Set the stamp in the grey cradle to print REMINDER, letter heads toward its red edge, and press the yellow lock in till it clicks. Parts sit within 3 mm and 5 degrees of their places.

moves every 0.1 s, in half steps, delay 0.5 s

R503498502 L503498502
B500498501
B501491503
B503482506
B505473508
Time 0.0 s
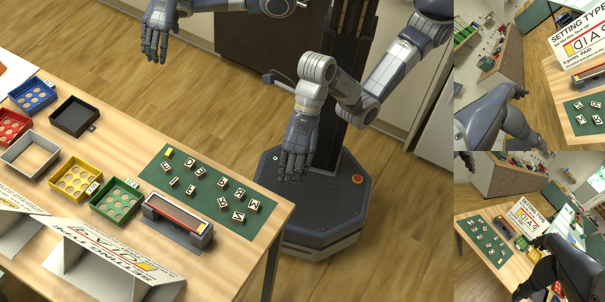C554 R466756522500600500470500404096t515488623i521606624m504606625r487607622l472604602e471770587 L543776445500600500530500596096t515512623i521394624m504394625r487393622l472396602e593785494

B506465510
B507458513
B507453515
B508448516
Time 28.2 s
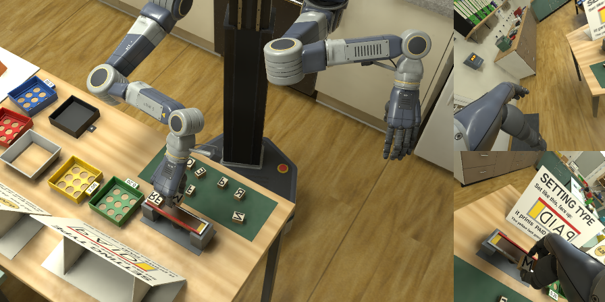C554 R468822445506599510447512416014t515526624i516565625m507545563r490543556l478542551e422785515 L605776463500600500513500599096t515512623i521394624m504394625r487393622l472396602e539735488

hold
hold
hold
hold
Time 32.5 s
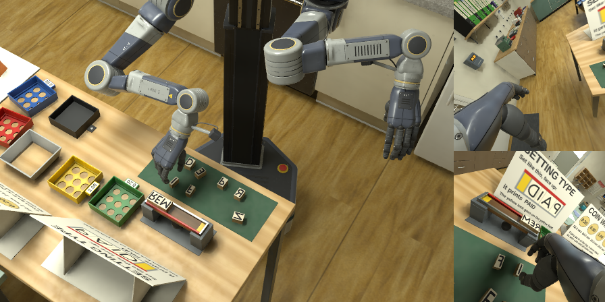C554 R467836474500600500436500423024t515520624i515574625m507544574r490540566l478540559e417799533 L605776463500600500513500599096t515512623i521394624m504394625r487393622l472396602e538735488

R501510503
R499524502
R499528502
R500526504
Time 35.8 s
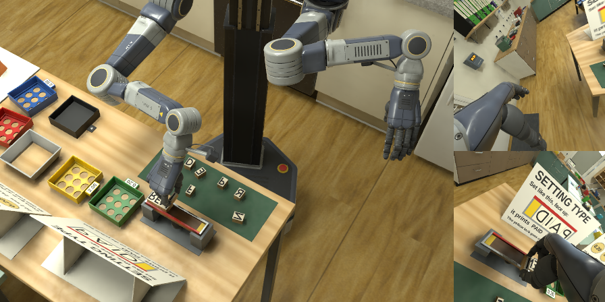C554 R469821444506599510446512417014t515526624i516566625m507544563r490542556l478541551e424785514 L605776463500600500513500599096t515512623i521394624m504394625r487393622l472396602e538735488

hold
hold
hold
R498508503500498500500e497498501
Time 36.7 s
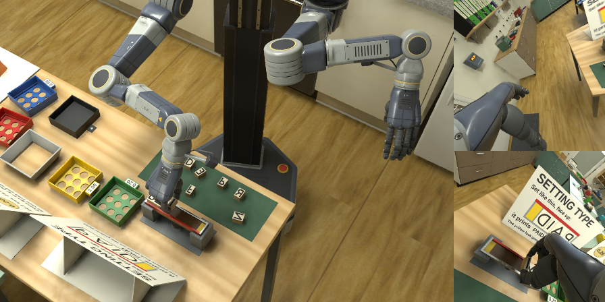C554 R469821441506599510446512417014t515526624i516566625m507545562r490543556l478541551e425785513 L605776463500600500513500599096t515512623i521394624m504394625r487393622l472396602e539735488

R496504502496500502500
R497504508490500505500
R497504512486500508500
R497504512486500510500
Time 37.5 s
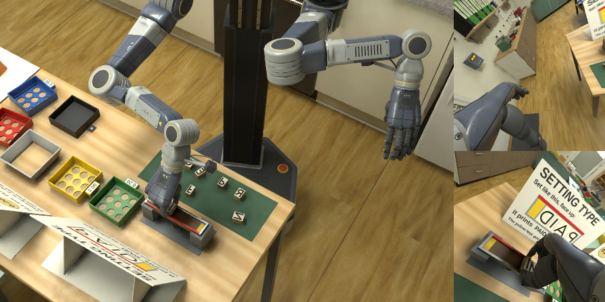C554 R467827441504600505447506416014t515526624i516566625m507545562r490543556l478541551e424788517 L605776463500600500513500599096t515512623i521394624m504394625r487393622l472396602e538735488

R500500504t501507498i501493498
R500502504t499500500i500499500
Rt500498500i500501500
R501498503t500497500i500502500
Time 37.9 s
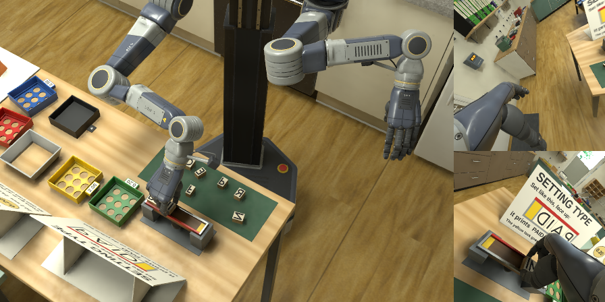C554 R467828442500600500446500416014t516526624i516566625m507545562r490543556l478541551e423789517 L605776463500600500513500599096t515512623i521394624m504394625r487393622l472396602e538735488

Rt500496500i500504500
R499494502t500496500i500505500m500499503r500499502l500499501
R501486503i500505500m500498507r500496503l500499504
R502476501i500503500m500498507r500499505l500499503
R505472503500498500500m499500506r500499503l501499505
R510474504500492500500m499501505r500501505l501499504
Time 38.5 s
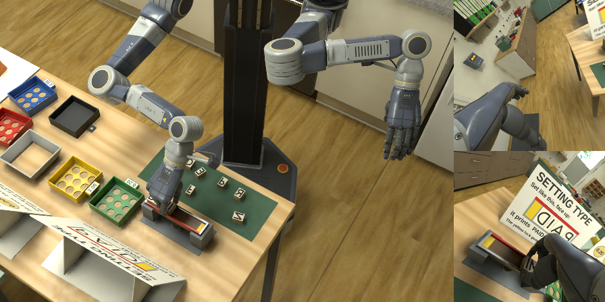C554 R467828442500600500446500416018t516524624i516569626m507545562r490543556l478541551e423789517 L605776463500600500513500599096t515512623i521394624m504394625r487393622l472396602e538735488

R521482504500476500500l501499504e492486497
R536490504500458500500r500501503l500500502e487488501
R554496504500438500500i499499500m500500501r500500502l500500501e489496507
R570500506500422500500l500500501e492496505
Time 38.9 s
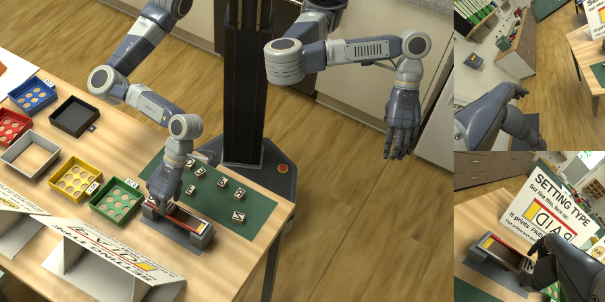C554 R467824442500600500447500415023t516521624i516574626m507543569r490541560l478540554e423787516 L605776463500600500513500599096t515512623i521394624m504394625r487393622l472396602e538735488

R580500508500412500500r500499501e491492504
R583502510499404497500t499500500m500500501r500499501e497490498
R585506508499402497500e507490488
R585512508499404497500e521492478
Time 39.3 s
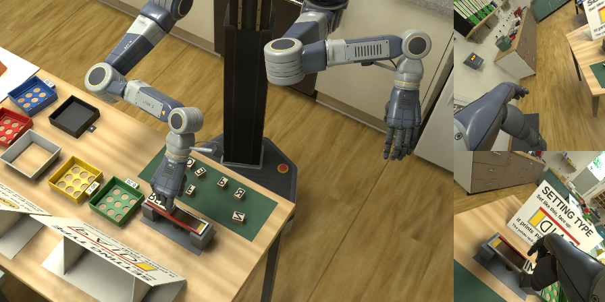C554 R473821443500600501468500405024t516520624i516574626m506544573r490541564l479539559e421785517 L605776463500600500513500599096t515512623i521394624m504394625r487393622l472396602e539735488

R578522507499410497500
R571534504498420499500
R559542504499434497500
R544544504499450497500
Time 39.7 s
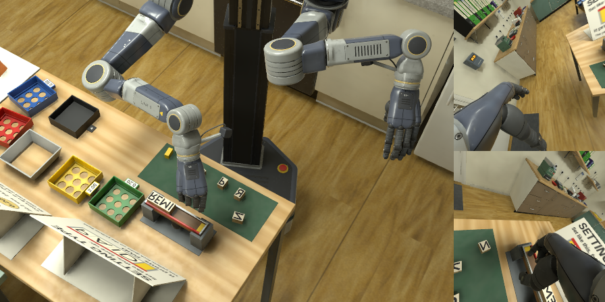C554 R491822444499600501536501407023t515520624i515574626m506543574r490540566l478539560e421783516 L605776463500600500513500599096t515512623i521394624m504394625r487393622l472396602e538735488

R528542504498466499500
R517534503500478500500
R508524503500488500500
R503516502
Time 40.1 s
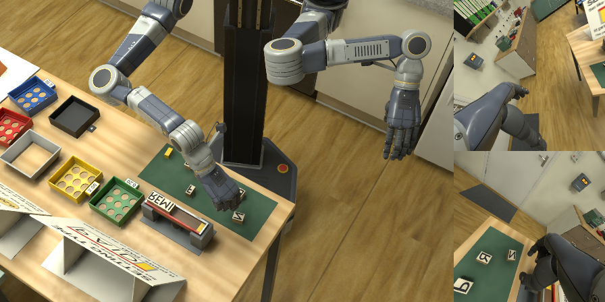C554 R508828445499600500585501447023t515520624i515574626m506543574r490540566l478539560e430784510 L605776463500600500513500599096t515512623i521394624m504394625r487393622l472396602e538735488

hold
R501502503
hold
hold
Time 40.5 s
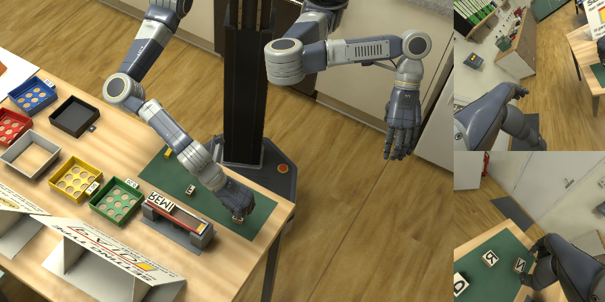C554 R513837445500600501595500469023t515520624i515574626m506543574r490540566l478539560e436787508 L605776463500600500513500599096t515512623i521394624m504394625r487393622l472396602e538735488

hold
R500510500
R501522498e506504499
R500528500e507506500
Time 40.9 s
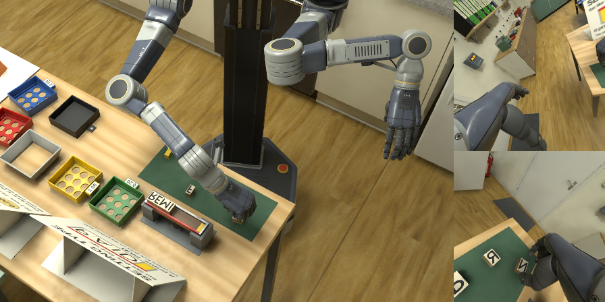C554 R514838445500600500595500469023t515520624i515574626m506543574r490540566l478539560e437788508 L605776463500600500513500599096t515512623i521394624m504394625r487393622l472396602e538735488

R500526500e508508503
R500516500
hold
hold
hold
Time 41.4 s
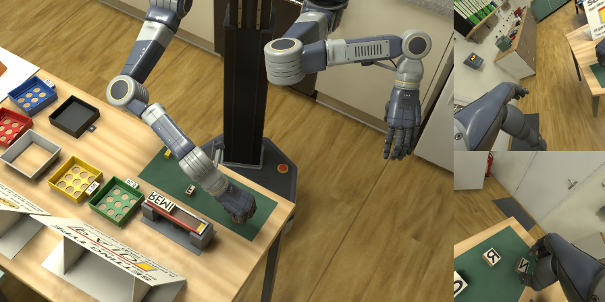C554 R514842445500600500595500469023t515520624i515574626m506543574r490540566l478539560e437789508 L605776463500600500513500599096t515512623i521394624m504394625r487393622l472396602e539735488

hold
hold
R498498503
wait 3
Rt500504500i500494500
hold
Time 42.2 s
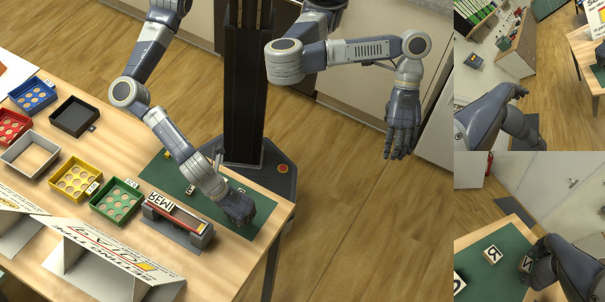C554 R514845445500600500595500469023t515520624i515574626m506543574r490540566l478539560e438790508 L605776463500600500513500599096t515512623i521394624m504394625r487393622l472396602e538735488

Rt500504500i500494500
Rt500504500i500494500
Ri500494500
Rt501500500i500497499
Rt501505499i501492498m500500499r500500499l500500499
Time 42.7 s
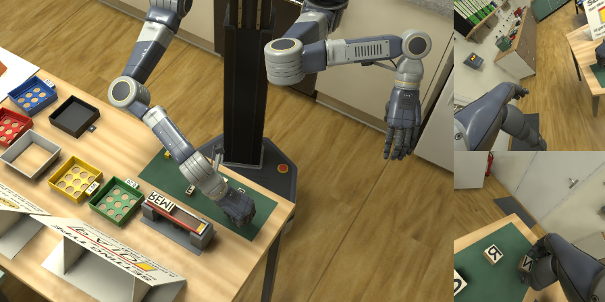C554 R514845445500600500595500469018t515523624i515570626m506543574r490540566l478539560e438790508 L605776463500600500513500599096t515512623i521394624m504394625r487393622l472396602e538735488

Rt501512497i502488496m500500497r500500497l501500497
Rt501515496i502486496
Rm500500497r500500497l501501497
R499492502t501515496i502486496m500500497r500500497l501500497
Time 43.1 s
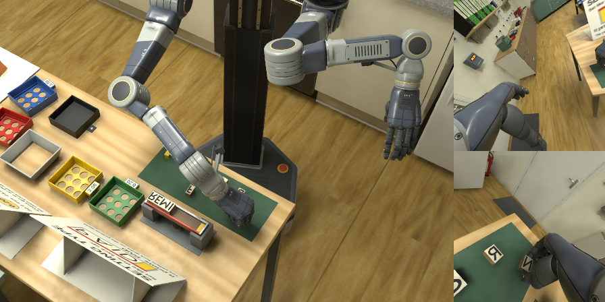C554 R514845445500600500595500469016t515524624i515567626m506543574r490540566l478539560e438790508 L605776463500600500513500599096t515512623i521394624m504394625r487393622l472396602e538735488

R499478502m500500497r500500497l500500498
R496460502500504500500m500500497r500500497l500500498
R493440503500510500500
R483428501502524501500m500500497r500501497l500501498
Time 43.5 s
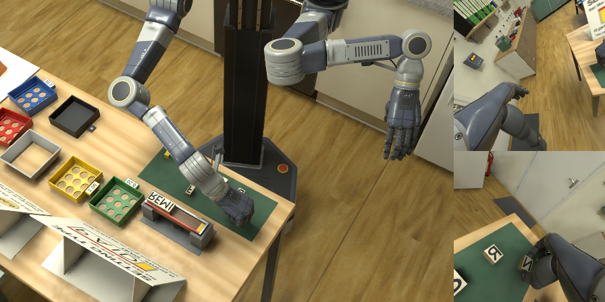C554 R514845445500600500595500469014t515525624i515565625m506543571r490540563l479539557e438790508 L605776463500600500513500599096t515512623i521394624m504394625r487393622l472396602e538735488

R468424499501542503500e461464502
R451436495502560504500m500500497l500501498e452462508
R440452493504576505500r499501499e458466511
R432470492505590503500
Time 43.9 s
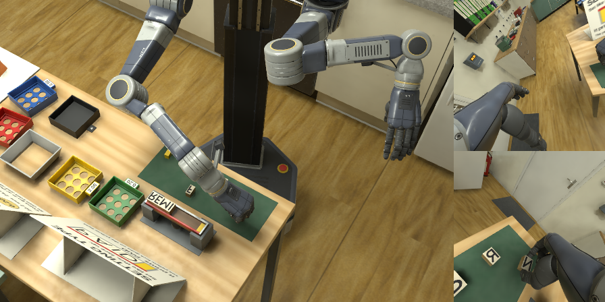C554 R513837445500600500594500466014t515526624i515565625m506544568r490540559l479540554e435787508 L605776463500600500513500599096t515512623i521394624m504394625r487393622l472396602e538735488

R426486489505598503500m500501499r500501499l500501499
R424494490508598503500e492492502
R425498491508596503500e500492496
R429500493506590502500m500501499r499501499e507496493
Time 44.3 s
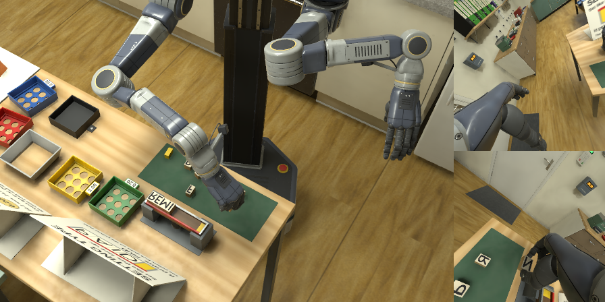C554 R503823443498600502571503429014t515526624i515565625m506544564r490541557l478541552e426779510 L605776463500600500513500599096t515512623i521394624m504394625r487393622l472396602e539735488

R436498493504580500500e514498490
R448498493504566500500e515496488
R462500497506550499500e514498490
R472500499504536500500e510498492
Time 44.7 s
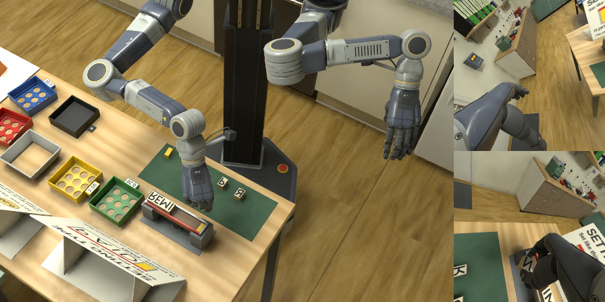C554 R486821441500600508505508400014t515526624i515565625m506545563r490542556l478542551e423777511 L605776463500600500513500599096t515512623i521394624m504394625r487393622l472396602e539735488

R484500499502522501500
R493500500500510500500
hold
R501500503
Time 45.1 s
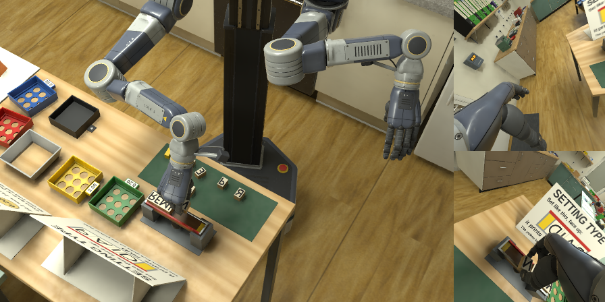C554 R474821439506599510456512411015t515526624i515565625m506545562r489543556l478542551e424777510 L605776463500600500513500599096t515512623i521394624m504394625r487393622l472396602e539735488

hold
hold
hold
hold
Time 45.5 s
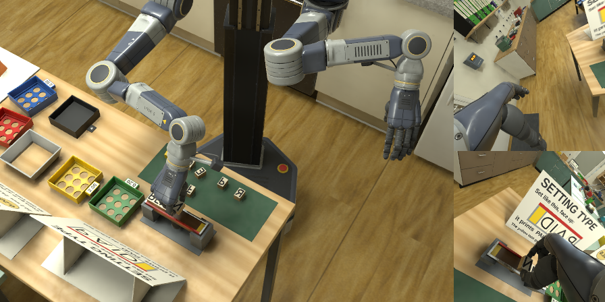C554 R472821439507599510447512416015t515526624i515565625m506545562r489543556l478542551e425777509 L605776463500600500513500599096t515512623i521394624m504394625r487393622l472396602e539735488

R499508502
R497520501
R496522502
R498518503
R497512501
R496506500
R496504502495500504500
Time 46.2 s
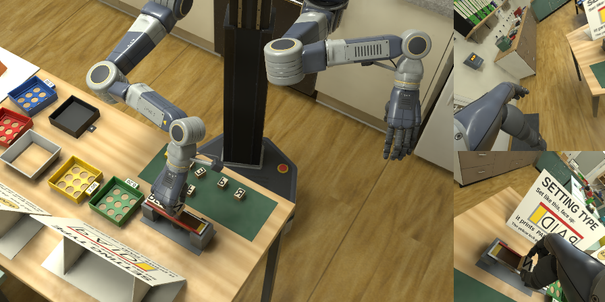C554 R472823439507599510447512416015t515526624i515565625m506545562r489543556l478542551e425778510 L605776463500600500513500599096t515512623i521394624m504394625r487393622l472396602e539735488

R497504508491500506500
R498504511487500509500
R498504511485500509500
R499502509
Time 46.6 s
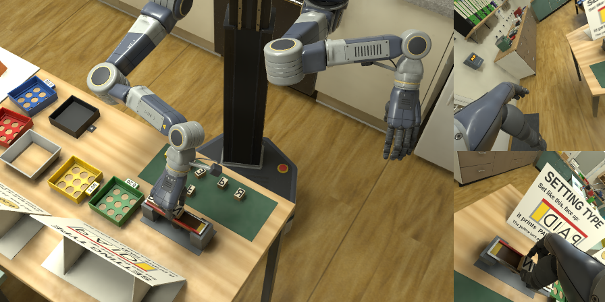C554 R471826438507599510447512416015t515526624i515565625m506545562r489543556l478542551e425780511 L605776463500600500513500599096t515512623i521394624m504394625r487393622l472396602e539735488

hold
hold
R501502503t500511498i502489497
Rt500504499i501496499
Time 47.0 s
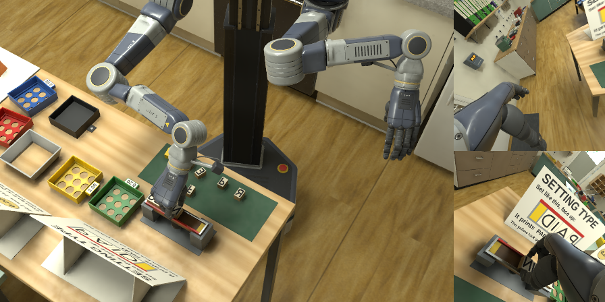C554 R471828439501600501446501416015t515526624i515565625m506545562r489543556l478542551e424782512 L605776463500600500513500599096t515512623i521394624m504394625r487393622l472396602e539735488

Rt500499500i500501500
R501498503t500498500i500502500
Rt500497500i500503500
R501494503t500496500i500504500e499492497
R501484503t500496500i500506500m500499505r500499504l500498504e499486494
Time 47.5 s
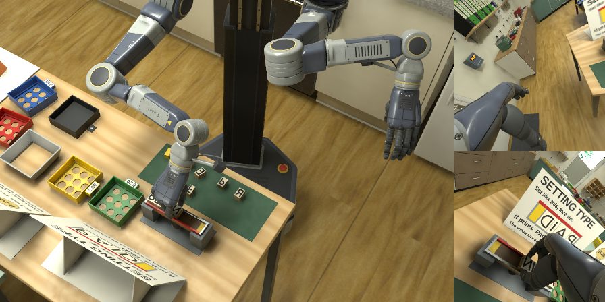C554 R471828440500600500446500416015t516525624i516566626m506545562r489543556l478542551e424782512 L605776463500600500513500599096t515512623i521394624m504394625r487393622l472396602e539735488

R499476502t500498500m500498507l500499503
R501472506m500498507r500498506l501498506
R502474515m500500506r500499503l501500503
R504482543i499500500m500500505l500500503
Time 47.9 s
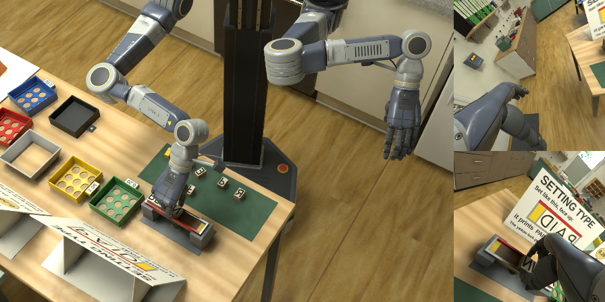C554 R471828440500600501446501416020t516522624i516570626m506545562r489543556l478542551e424781512 L605776463500600500513500599096t515512623i521394624m504394625r487393622l472396602e539735488

R506490573500498500500r500500502l500500502e476508523
R510498601500496500500e473514532
R512500619500496500500i500499500r500500502e474522538
R516506628500496500500r500500502l501500501e479526537
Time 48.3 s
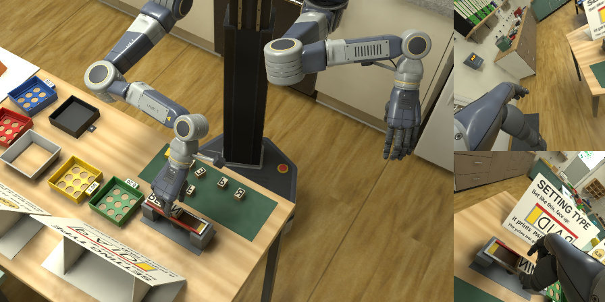C554 R471822441500600500447501415023t515520624i516574626m506543571r490540562l478540556e423779512 L605776463500600500513500599096t515512623i521394624m504394625r487393622l472396602e539735488

R519516628502496501500r500500502e486528534
R518532613502496501500e492530531
R514546594502496501500l500499501e495530530
R512554567e498528525
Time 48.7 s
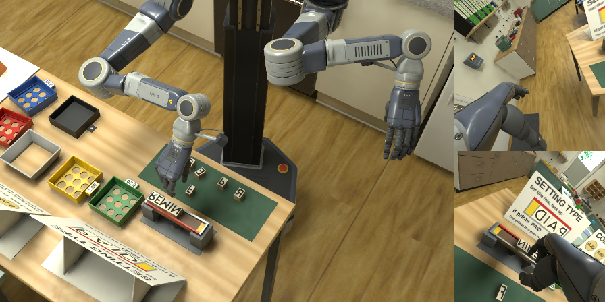C554 R473821461501600500448500414024t515520624i515574626m506543574r490540564l478540558e417782519 L605776463500600500513500599096t515512623i521394624m504394625r487393622l472396602e539735488

R511552542e498522518
R507542523
R502528508
R501514503
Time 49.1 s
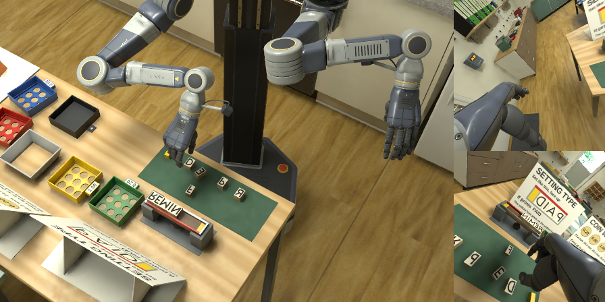C554 R476828486500600499451499413023t515520624i515574626m506543574r490540566l479539559e414789526 L605776463500600500513500599096t515512623i521394624m504394625r487393622l472396602e538735488

R500504500
hold
hold
R501500503
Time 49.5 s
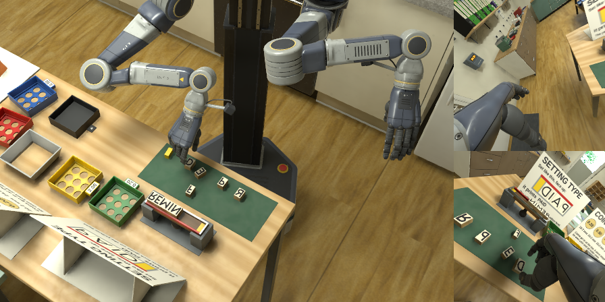C554 R478837491500600500451500413023t515520624i515574626m506543574r490540566l478539560e415792529 L605776463500600500513500599096t515512623i521394624m504394625r487393622l472396602e538735488

hold
R501502503
R502512501500498500500
R501524498
R500530500
R502528501
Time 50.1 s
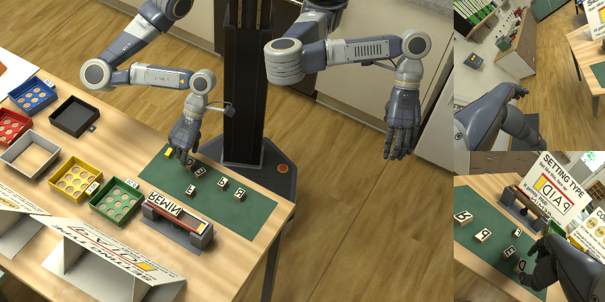C554 R478838491500600500451500413023t515520624i515574626m506543574r490540566l478539560e414793530 L605776463500600500513500599096t515512623i521394624m504394625r487393622l472396602e538735488

R502516501
hold
R499500502
hold
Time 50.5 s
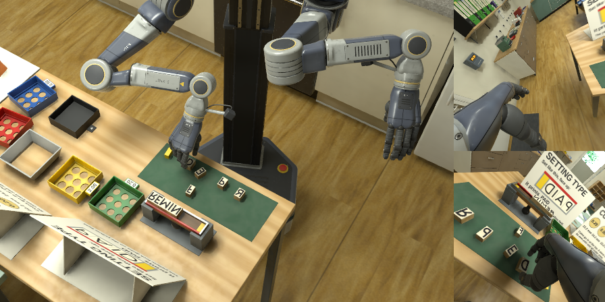C554 R478843491500600500452500412023t515520624i515574626m506543574r490540566l478539560e414794531 L605776463500600500513500599096t515512623i521394624m504394625r487393622l472396602e538735488

Rt500503501i500495500
Rt500504501i500494500
R501498503t500504500i500494500
Rt499506500i500494500
Rt499506500i500494500
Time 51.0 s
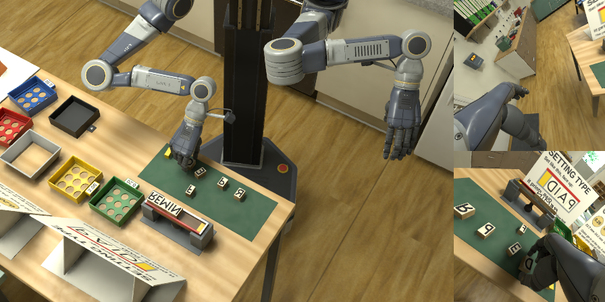C554 R478845491500600500452500412023t515520624i515574626m506543574r490540566l478539560e415794531 L605776463500600500513500599096t515512623i521394624m504394625r487393622l472396602e538735488

Rt500501499i500497499
Rt501506498i501492498m500500499r500500499l501500499
Rt502512497i502487496m500500497r500500497l501500497
R499498502t501516496i502486496
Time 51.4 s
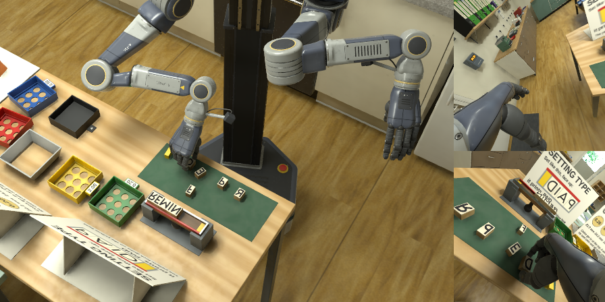C554 R478845491500600500452500412017t516524625i515568626m506543574r490540566l478539560e415794531 L605776463500600500513500599096t515512623i521394624m504394625r487393622l472396602e538735488

R501486503m500500497r500500497l501500497
R500472500i502486496m500500497r500500497l501501497e499490490
R500452493m500500497e499484483
R500436481501500498500m500500497r500501497l500500498e504482479
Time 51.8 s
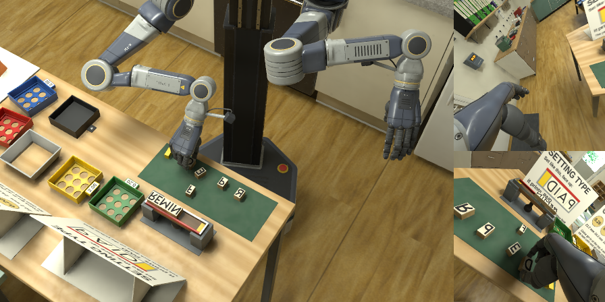C554 R478845491500600500452500412015t515525624i515566626m506543573r490540565l479539559e415794531 L605776463500600500513500599096t515512623i521394624m504394625r487393622l472396602e538735488

R500430460504502498500m500500497r500501497l500500498e506478471
R498434435e512474463
R499446412504502498500t502515496m500500497r500501498l500501498e517470459
R499460393505504496500e521468456
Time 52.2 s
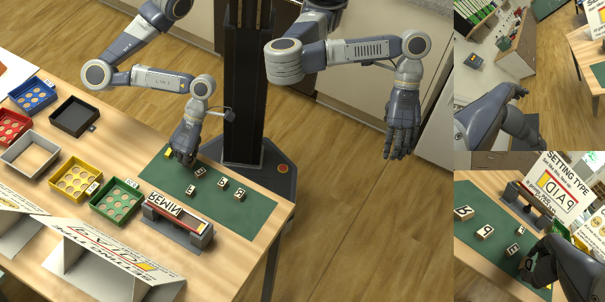C554 R478841490500600500452500412014t515526624i515565625m506543569r490540561l479539555e414792529 L605776463500600500513500599096t515512623i521394624m504394625r487393622l472396602e538735488

R500476384505504496500e526470455
R502490385505504496500m500501499r500501499l500501499e533474455
R501496394505504496500e536476459
R499496405504504498500e535478463
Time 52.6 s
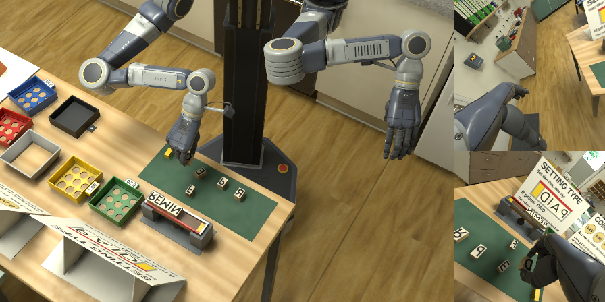C554 R478826479501600503451503413014t515526624i515565625m507543566r490541558l479540553e417787522 L605776463500600500513500599096t515512623i521394624m504394625r487393622l472396602e538735488

R497498422502504497500e531482470
R495500440
R496500462
R498500480500500500500
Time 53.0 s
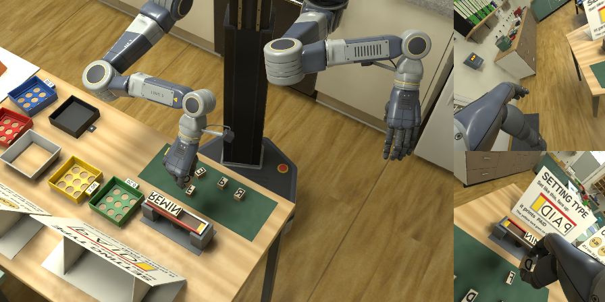C554 R478822454504600508448509415014t516526624i515565625m507544564r490542557l478541551e424780512 L605776463500600500513500599096t515512623i521394624m504394625r487393622l472396602e538735488

R498500492
hold
hold
hold
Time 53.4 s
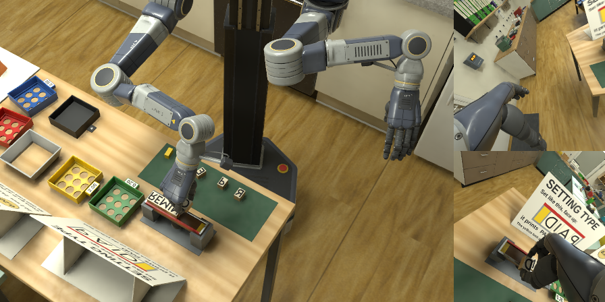C554 R478821438507599511447513416014t516526624i515565625m507544563r490542556l478541551e430777507 L605776463500600500513500599096t515512623i521394624m504394625r487393622l472396602e538735488

R498508499
R497518498
R498522499
R499520502
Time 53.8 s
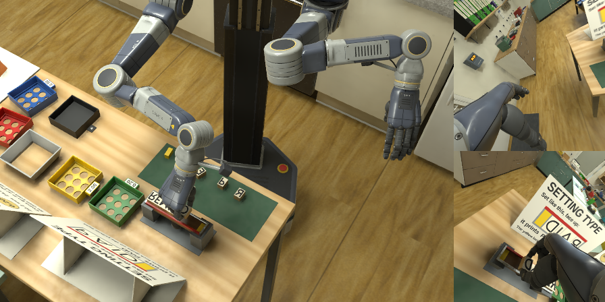C554 R477821436507599511447513416014t516526624i515565625m507544563r490542556l478541551e430777506 L605776463500600500513500599096t515512623i521394624m504394625r487393622l472396602e539735488

R497512501
R494504498497502501500
R495502504493502503500
R496504510490500508500
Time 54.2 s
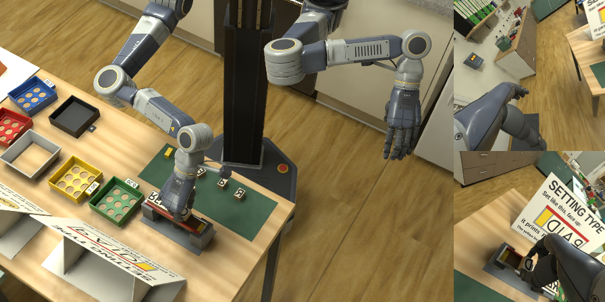C554 R477825435507599511447513416014t516526624i515565625m507544563r490542556l478541551e431779506 L605776463500600500513500599096t515512623i521394624m504394625r487393622l472396602e539735488

R495506511487500509500
R497504512486500508500
Re496498502
hold
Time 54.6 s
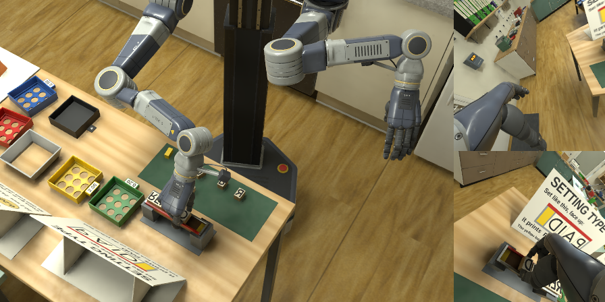C554 R477827435506599509446510416014t516525624i515565625m507544563r490542556l478541551e430780507 L605776463500600500513500599096t515512623i521394624m504394625r487393622l472396602e539735488

R501500503499500502500
hold
hold
hold
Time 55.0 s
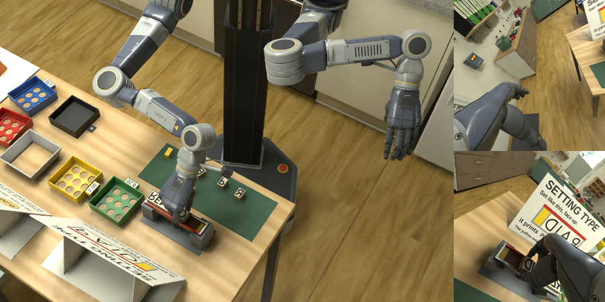C554 R476828436501600500446501416014t516526624i515565625m507544563r490542556l478541551e428781509 L605776463500600500513500599096t515512623i521394624m504394625r487393622l472396602e539735488

hold
R499500502t500508498i501493498
Rt500499500i500499500
Rt500498500i500501500
R499498502t500498500i500503500
R499496502t500497500i500504500
R501494503t500495500i500507500m500499503r500499502l500499501
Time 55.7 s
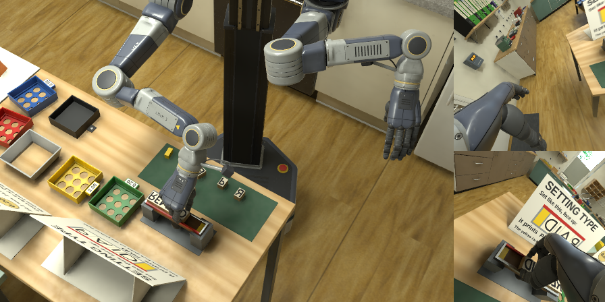C554 R476828436500600500446500416014t516526624i515565625m507544563r490542556l478541551e428781509 L605776463500600500513500599096t515512623i521394624m504394625r487393622l472396602e538735488

R501484503t500497500m500500506r500499504l501497503
R501476503i500503500m500500506l501498505
R500474504500498500500m500500506r500499506l500499503
R500476507500494500500m500500505l500500502
